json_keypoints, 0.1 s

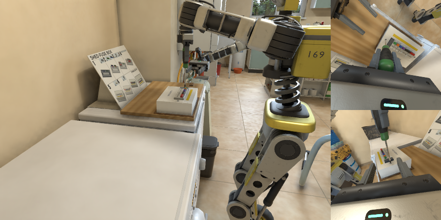R 425 -206 998, 6 99 -14, 100 -6 0, 60. L 440 -112 1083, 0 -1 -100, -46 89 0, 29. Base. Camera 100 948 1277, 36 -85 -39, -92 -39 -1
{"right": {"points": [417.4, -325.1, 1014.5, 384.8, -204.0, 998.2, 464.3, -208.8, 998.1]}, "left": {"points": [439.9, -111.5, 1203.5, 428.4, -90.5, 1083.4, 450.9, -134.0, 1083.6]}, "base": [0.0, 0.0, 0.000]}

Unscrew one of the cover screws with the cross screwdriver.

{"right": {"points": [417.7, -325.0, 1014.4, 385.1, -204.0, 998.1, 464.6, -208.7, 998.0]}, "left": {"points": [440.0, -112.7, 1203.5, 424.5, -101.5, 1083.4, 456.2, -124.2, 1083.5]}, "base": [-0.1, 0.0, 0.000]}
